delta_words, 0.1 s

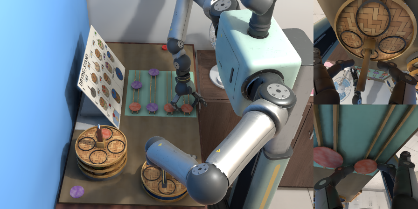R 170 1312 1291, 14 96 -26, 91 -2 42, 51, tips 0 -35 132, 23 88 141, 0 33 135, -23 87 141. L 73 1220 905, 20 85 48, -98 16 11, 50, tips 0 35 130, 23 -102 129, 0 -33 132, -23 -101 130. Camera 1332, 2 71 71, 100 -2 0

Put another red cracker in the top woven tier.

R left 10 up 16 near 8 tipaway 0 close 15t500503499i500503498m500495498r500496502 L right 0 open 1t500500500i500500500m500500500r500498499
